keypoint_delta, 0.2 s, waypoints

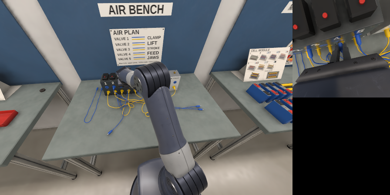R -146 548 640, -6 87 49, 99 0 11, 13. Base. Camera 657, 0 72 69, 100 0 0

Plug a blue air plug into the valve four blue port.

R499500510513499502488499499 B500500500
